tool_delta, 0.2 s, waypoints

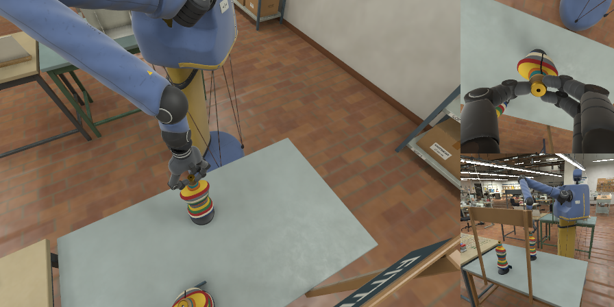R -151 731 393, 0 100 0, 74 0 67, 15, tips 0 -20 158, 15 18 160, -15 17 159. Base. Camera 1076, -1 82 57, 100 1 0

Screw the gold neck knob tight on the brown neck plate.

R501501500500500546486t500514493i500488494m500490495 B500500501
